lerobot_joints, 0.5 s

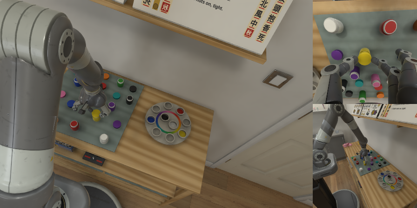R joints -6 31 4 122 -14 32 -78, 502 74 77, 0 -1 -100, 9 100 -1, 36, tips 0 -31 176, 30 94 176, 0 28 178, -30 94 176. Torso joints 805. Base. Camera 85 -201 926, 57 1 -82, 29 -94 19
{"j1.pos": -6.0, "j2.pos": 30.8, "j3.pos": 4.3, "j4.pos": 121.7, "j5.pos": -13.9, "j6.pos": 32.2, "j7.pos": -78.2, "grip.pos": 24, "thumb_x.pos": 0.0, "thumb_y.pos": -31.4, "thumb_z.pos": 175.9, "index_x.pos": 30.3, "index_y.pos": 94.1, "index_z.pos": 175.9, "middle_x.pos": 0.0, "middle_y.pos": 28.1, "middle_z.pos": 177.8, "ring_x.pos": -30.3, "ring_y.pos": 94.1, "ring_z.pos": 175.9, "t1.pos": 805.4, "forward.pos": 0.0, "left.pos": 0.0, "turn_left.pos": 0.0}

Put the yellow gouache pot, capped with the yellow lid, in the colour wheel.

{"j1.pos": -6.1, "j2.pos": 31.8, "j3.pos": 4.2, "j4.pos": 121.6, "j5.pos": -13.8, "j6.pos": 31.2, "j7.pos": -77.7, "grip.pos": 14, "thumb_x.pos": 0.0, "thumb_y.pos": -24.9, "thumb_z.pos": 173.9, "index_x.pos": 30.3, "index_y.pos": 94.2, "index_z.pos": 175.9, "middle_x.pos": 0.0, "middle_y.pos": 19.1, "middle_z.pos": 175.7, "ring_x.pos": -30.3, "ring_y.pos": 94.2, "ring_z.pos": 175.9, "t1.pos": 805.4, "forward.pos": 0.0, "left.pos": 0.0, "turn_left.pos": 0.0}
